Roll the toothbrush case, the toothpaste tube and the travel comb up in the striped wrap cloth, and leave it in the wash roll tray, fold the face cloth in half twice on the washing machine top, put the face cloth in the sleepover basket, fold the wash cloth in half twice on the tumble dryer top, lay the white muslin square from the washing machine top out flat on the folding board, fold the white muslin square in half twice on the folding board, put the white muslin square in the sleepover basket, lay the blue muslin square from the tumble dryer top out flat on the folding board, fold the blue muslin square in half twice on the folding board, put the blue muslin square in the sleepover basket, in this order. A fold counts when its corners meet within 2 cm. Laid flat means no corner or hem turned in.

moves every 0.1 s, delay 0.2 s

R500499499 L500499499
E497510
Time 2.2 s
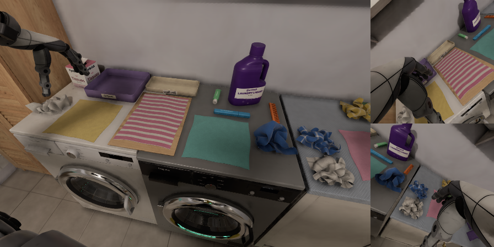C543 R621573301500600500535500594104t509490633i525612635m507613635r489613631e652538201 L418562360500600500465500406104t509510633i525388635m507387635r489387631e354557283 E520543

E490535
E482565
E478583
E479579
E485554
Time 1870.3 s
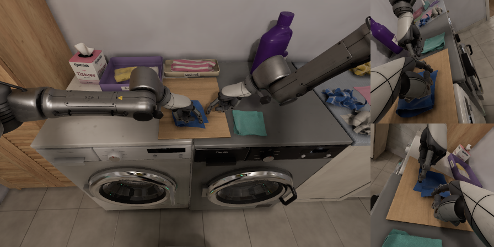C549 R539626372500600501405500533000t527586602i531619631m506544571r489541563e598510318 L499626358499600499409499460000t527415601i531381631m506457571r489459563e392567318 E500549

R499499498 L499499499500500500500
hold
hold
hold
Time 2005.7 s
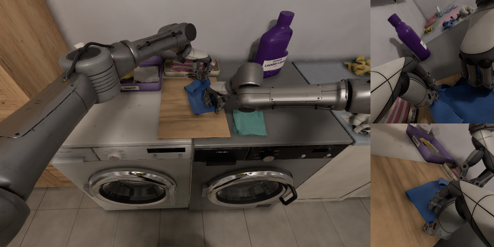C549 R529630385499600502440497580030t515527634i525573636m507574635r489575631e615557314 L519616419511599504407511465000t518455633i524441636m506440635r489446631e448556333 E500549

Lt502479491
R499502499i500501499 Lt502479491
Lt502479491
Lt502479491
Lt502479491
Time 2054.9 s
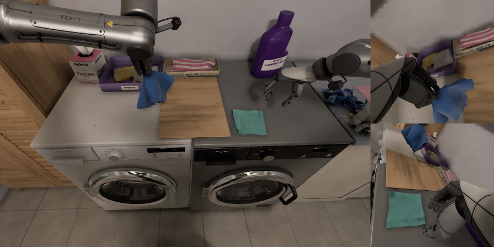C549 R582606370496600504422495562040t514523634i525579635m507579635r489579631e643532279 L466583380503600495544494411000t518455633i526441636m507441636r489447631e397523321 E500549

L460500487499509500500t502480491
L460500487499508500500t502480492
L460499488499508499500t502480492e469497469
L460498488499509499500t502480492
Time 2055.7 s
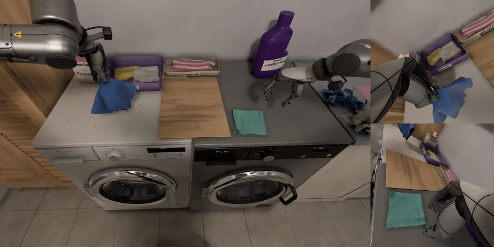C549 R582606370496600504422495562040t514523634i525579635m507579635r489579631e644532279 L433583371501600493519492402000t518455633i526441636m507441636r489447631e367523295 E500549

L495499498500501500500t502480491
Lt502480492
Lt502480492
Lt502480492
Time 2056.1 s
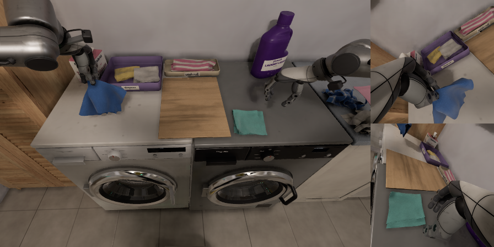C549 R582606370496600504422495562040t514523634i525579635m507579635r489579631e644532279 L426583369501600492514492401000t518455633i526441636m507441636r489447631e362523287 E500549

Lt502480491
L501499499t502480491
Lt502480491
Lt502480491
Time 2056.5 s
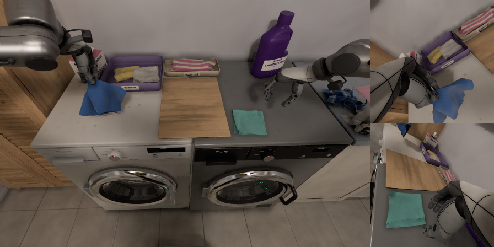C549 R582606370496600504422495562040t514523634i525579635m507579635r489579631e644532279 L426583369501600492514492401000t518455633i526441636m507441636r489447631e362523287 E500549

Lt502480491
Lt502480492
Lt502480492
Lt502480492
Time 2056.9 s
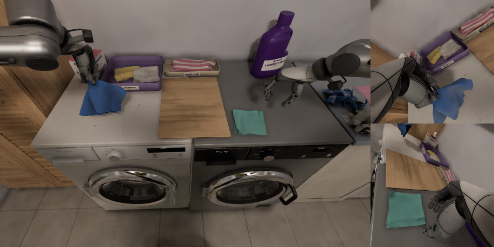C549 R582606370496600504422495562040t514523634i525579635m507579635r489579631e644532279 L427583369501600492515492401000t518455633i526441636m507441636r489447631e362523287 E500549

Lt502480491 B504502497
Lt502480491 B513505491
Lt502480491 B525510482
R499501503499500500500 Lt502480491 B536514475
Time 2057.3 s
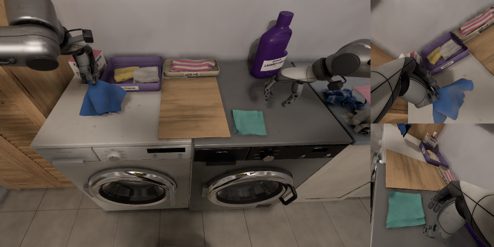C548 R582606370496600504422495562040t514523634i525579635m507579635r489579631e643532280 L426583369501600492515492401000t518455633i526441636m507441636r489447631e362523287 E500549

Lt502480491 B543517470
R498500501 Lt502480492 B546517468
Lt502480492 B543516469
Lt502480492 B536514474
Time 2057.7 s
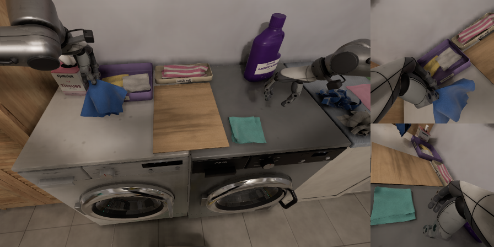C549 R582606371496600503422495562040t514523634i525579635m507579635r489579631e644532279 L427584369501600492514491401000t518455633i526441636m507441636r489447631e362523284 E500549

Lt502480491 B526511481
L501497496t502480491 B514506490
Lt502480491
Lt502480491
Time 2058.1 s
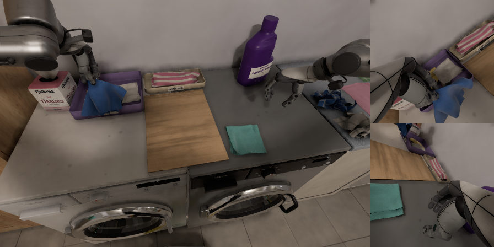C549 R582606369496600503422495562040t514523634i525579635m507579635r489579631e644532278 L427583368501600492514492401000t518455633i526441636m507441636r489447631e362522285 E500549

Lt502480492
Lt502480492
Lt502480491
Lt502480491
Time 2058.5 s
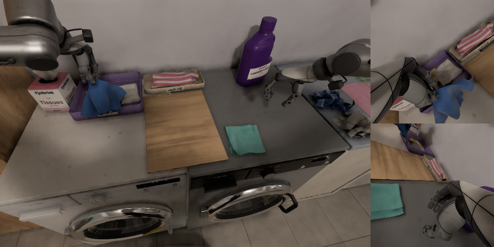C548 R582606370496600503422495562040t514523634i525579635m507579635r489579631e643532280 L427583369501600492514492401000t518455633i526441636m507441636r489447631e362523288 E500549

Lt502480491
Lt502480491
Lt502480491
Lt502480491
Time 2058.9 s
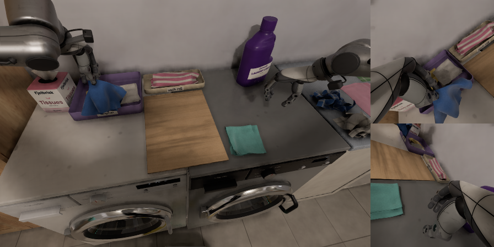C549 R582606370496600503422495562040t514523634i525579635m507579635r489579631e644532279 L427583369501600492514492401000t518455633i526441636m507441636r489447631e362523287 E500549

Lt502480491
Lt502480492
Lt502480492
Lt502480491
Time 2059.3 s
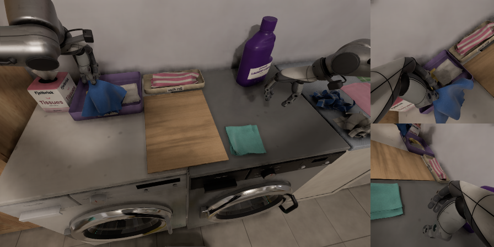C549 R582606370496600503422495562040t514523634i525579635m507579635r489579631e644532279 L427583369501600492514492401000t518455633i526441636m507441636r489447631e362523288 E500549

Lt502480491
L499503500t502480491
L497512502499500500500t502480491
L496519504497500500500t502480491
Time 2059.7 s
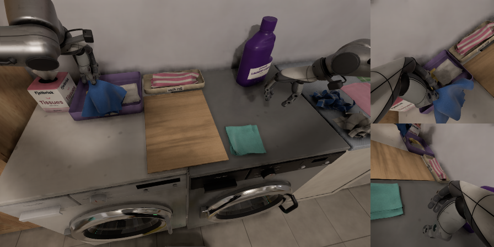C549 R582606370496600503422495562040t514523634i525579635m507579635r489579631e644532279 L427583369501600492514492401000t518455633i526441636m507441636r489447631e362523288 E500549

L496521505497500499500t502480491
L496522504498500499500t502480491
L496522504498500500500t502480492
L496520505498500500500t502480492
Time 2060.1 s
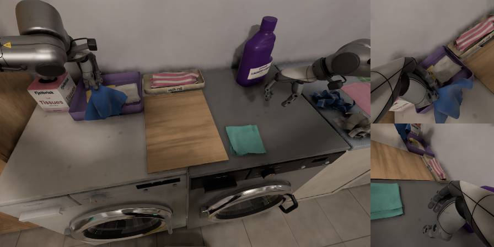C549 R582606370496600503422495562040t514523634i525579635m507579635r489579631e644532279 L425591371502599488514488402000t518455633i526441636m507441636r489447631e362526289 E500549

L496518508498500500500t502480491
L496516511498500499500t502480491
L497514515498500499500t502480491
L497511518t502480491
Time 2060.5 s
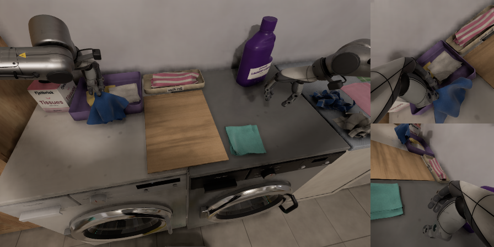C549 R582606370496600503422495562040t514523634i525579635m507579635r489579631e644532279 L424600374502599485514484402000t518455633i526441636m507441636r489447631e363530292 E500549

L498510519499500500500t502480491e511506516
L497511519498499500500t502480491e512505516
L496511518t502480491
L496510518499500500500t502480492
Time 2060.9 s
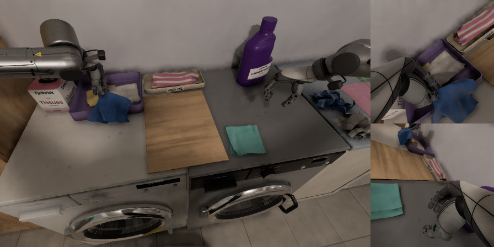C549 R582606370496600503422495562040t514523634i525579635m507579635r489579631e644532279 L423606382503598481514481403000t518455633i526441636m507441636r489447631e366533297 E500549

L496509519t502480492
L497509519501500500500t502480491
L497509519t502480491
L497508519502500500500t502480491
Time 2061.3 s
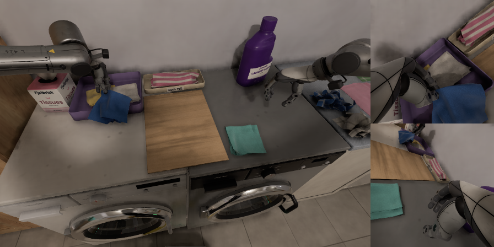C549 R582606370496600503422495562040t514523634i525579635m507579635r489579631e644532279 L421610390503598479514479403000t518455633i526441636m507441636r489447631e371536303 E500549

L497508519t502481491
L496509519502500500500t502481491
L497509519502500500500t502480492
L496508519503500501500t502480492e513507512
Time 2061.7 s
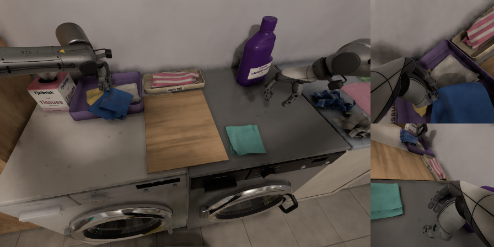C549 R582606370496600503422495562040t514523634i525579635m507579635r489579631e644532279 L420614399503598481514480403000t518455633i526441636m507441636r489447631e375540307 E500549

L496507519505500501500t502480492
L496506519506500501500t502480492
L497508519506500501500t502480492
L497508519507500501500t502480491
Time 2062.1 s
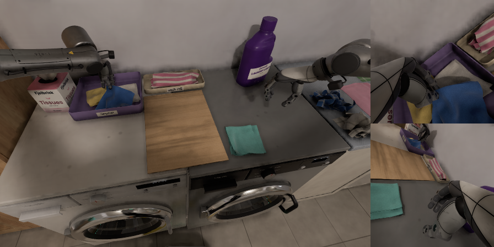C549 R582606370496600503422495562040t514523634i525579635m507579635r489579631e643532279 L418618408502599485514485402000t518455633i526441636m507441636r489447631e379543312 E500549

L497508519507500501500t502481491
L496507519507500501500t502481491
L496508518507500501500t502480492
L496507515506499501500t502480492
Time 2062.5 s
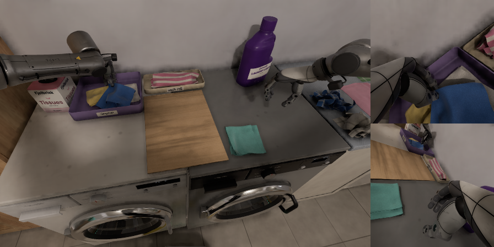C549 R582606370496600503422495562040t514523634i525579635m507579635r489579631e644532279 L417621417501600493514493401000t518455633i526441636m507441636r489447631e383548314 E500549

Lt502480492
L499500501t502480492
Lt502480491
Lt502480491
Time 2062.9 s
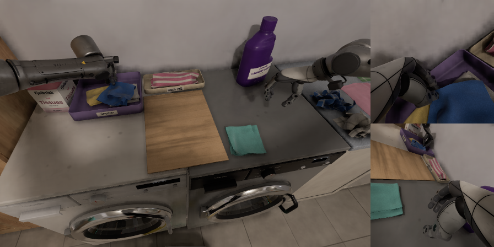C549 R582606370496600503422495562040t514523634i525579635m507579635r489579631e644532279 L416624422500600499515499401000t518455633i526441636m507441636r489447631e385552316 E500549

Lt502480491
Lt501483493i497512495m499507497r500499500
Lt500494497i498504498m499501498r500493500
Lt498507500i499495499m500494499r500485501
Lt498511501i500492500m500492500r500490500
Lt498513501i500491500m500492500r500491500
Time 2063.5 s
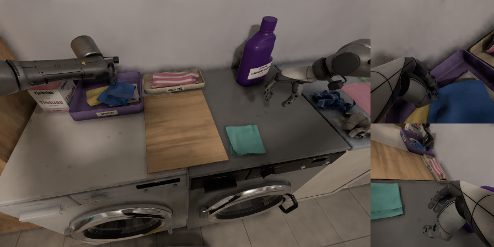C549 R582606370496600503422495562040t514523634i525579635m507579635r489579631e644532279 L416624422500600499515499401000t518455633i525440636m506441635r489446631e385552316 E500549

Lt499507501i500495501m500496501
Li500499500m500499500r500497500
hold
Lt500499500
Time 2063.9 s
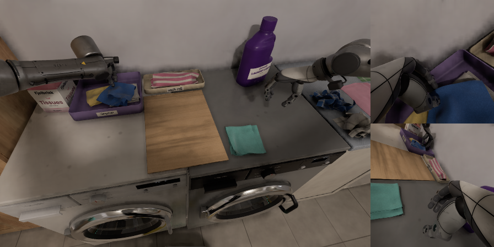C549 R582606370496600503422495562040t514523634i525579635m507579635r489579631e644532279 L416624422500600499515499401019t516467634i525432635m506432635r489432632e385552316 E500549

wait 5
L500488498t499504500i500496500m500496500r500496500
L500478497501501499500t500502500i500498500m500498500r500498500
Re499503503 L500473494t499505500i500495500m500495500r500496500e496484498
L501473492t500501500i500499500m500499500r500499500
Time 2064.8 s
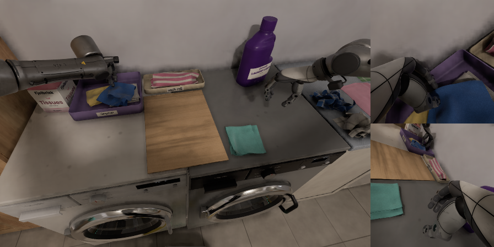C549 R582606370496600503422495562040t514523634i525579635m507579635r489579631e644532279 L416622422500600499515499401020t516467634i525432635m506431635r489431632e385551316 E500549

L502472491t499504500i500496500m500496500r500496500
L502474490t500501500i500499500m500499500r500499500
L499476488t499504500i500496500m500496500r500496500
L497479485t500501500i500499500m500499500r500499500
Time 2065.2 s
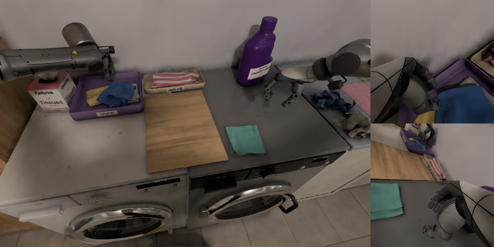C549 R582606370496600503422495562040t514523634i525579635m507579635r489579631e644532279 L417611420501600501514501401027t515471634i525428635m506427635r489427632e382544314 E500549

L494482481t500503500i500497500m500497500r500497500
L492485477t500501500i500499500m500499500r500499500
L492487476t500502500i500498500m500498500r500498500
L492487476e487488485
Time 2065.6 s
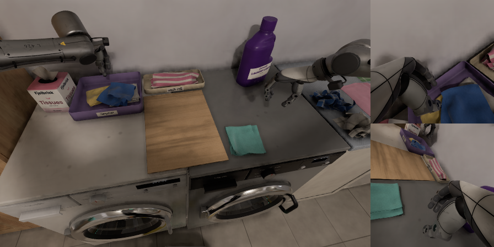C549 R582606370496600503422495562040t514523634i525579635m507579635r489579631e644532279 L416603414501600501514501401033t515474634i525425635m506424635r489424632e376539309 E500549

L492488476499500500500t500502500i500498500r500498500
L491487477m500499500
L491487477t500502500m500499500
L492487477i500499500m500499500r500499500
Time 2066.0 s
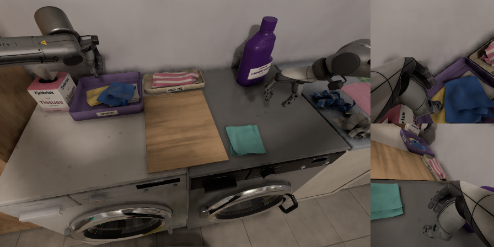C549 R582606370496600503422495562040t514523634i525579635m507579635r489579631e644532279 L413597404501600501514501401037t514475634i525423635m506423635r489422632e370534301 E500549

L493489475t500502500i500499500m500498500r500499500
L494492474i500499500
L494494474t500502500i500498500m500498500r500498500
L494496474
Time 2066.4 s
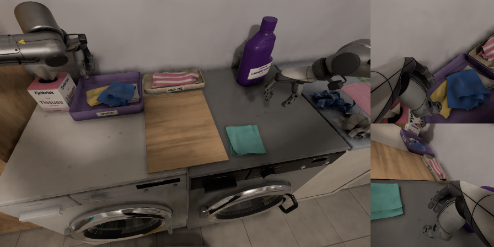C549 R582606370496600503422495562040t514523634i525579635m507579635r489579631e644532279 L409592395500600501514501401040t514477634i525421635m507421635r489421632e364531293 E500549

L495496473t500503500i500497500m500498500r500497500
L495496472t500501500i500499500m500499500r500499500
L494496473t500503500i500497500m500497500r500497500e492492481
L494497475i500498500
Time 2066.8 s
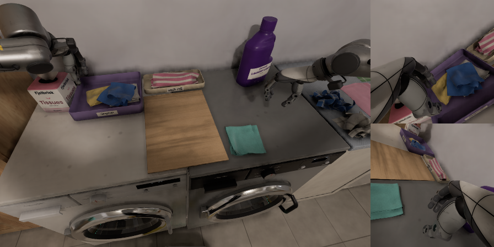C549 R582606370496600503422495562040t514523634i525579635m507579635r489579631e644532279 L407591384501600501514501401044t514479634i525419635m507419635r489418632e359529284 E500549

L497497484
L499499494
hold
hold
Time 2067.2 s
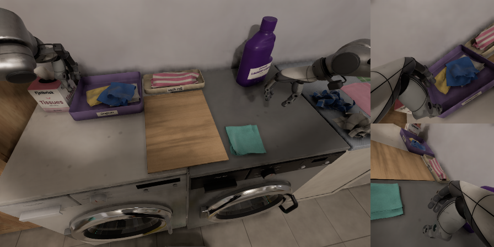C549 R582606370496600503422495562040t514523634i525579635m507579635r489579631e644532280 L405589375500600501515501401049t513482634i525416635m507416635r489416632e355526277 E500549

hold
hold
R500495495t499496500i500503500m500503500r500504500 L502497493t500503500i500497500m500497500r500497500
R501492493t500498500i500502500m500502500r500502500 L503496488t500501500i500499500m500499500r500499500
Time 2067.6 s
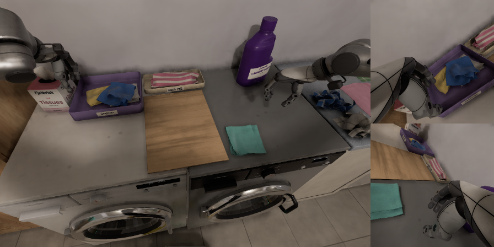C549 R582606370496600503422495562040t514523634i525579635m507579635r489579631e644532279 L405590374501600500514500401050t513482634i525416635m507416635r489416632e355526276 E500549

R501491492t499496500i500504500m500504500r500505500 L504495486t499504500i500496500m500496500r500496500
R501491492t500499500i500501500m500501500r500501500 L504494486t500501500i500499500m500499500r500499500
R501491492t499496500i500504500m500504500r500504500 L505495487t499504500i500496500m500496500r500496500
R501491492t500499500i500501500m500501500r500501500 L505495487t500501500i500499500m500499500r500499500
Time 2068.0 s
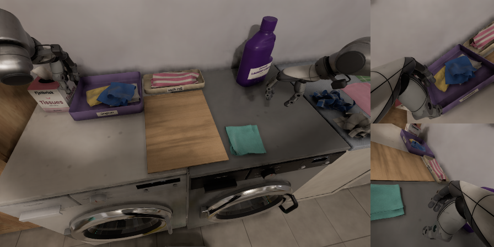C549 R582604368496600503422495562045t514520634i525581635m507581635r489582631e644531277 L406588371500600500514500401054t513484634i525414635m507414635r489413632e354525274 E500549

R501491492t499496500i500504500m500504500r500504500 L505495487t499504500i500496500m500496500r500496500
R501491492t500499500i500501500m500501500r500501500 L505495486t500501500i500499500m500499500r500499500
R501491491t499496500i500504500m500504500r500504500 L505495486t499504500i500496500m500496500r500496500
R501491491t500499500i500501500m500501500r500501500 L505494486t500502500i500499500m500499500r500499500
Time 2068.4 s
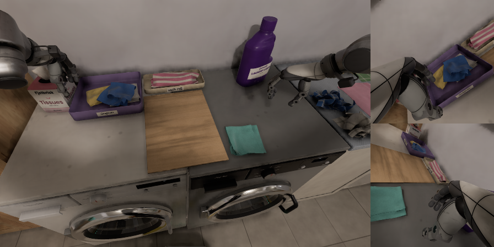C549 R583600365496600503422495562051t513518634i525584635m507584635r489585631e645529274 L408586366500600500514500401060t512487634i525411635m507411635r489410632e354524271 E500549

R501491492t499496500i500504500m500504500r500504500 L504494486t499505500i500496500m500496500r500496500
R501491493t500499500i500501500m500501500r500501500 L504495487t500502500i500498500m500499500r500499500
R501491492t499496500i500504500m500504500r500504500 L505495487t499504500i500495500m500495500r500495500
R501491492t500499500i500501500m500501500r500501500 L505495487t500502500i500498500m500498500r500498500
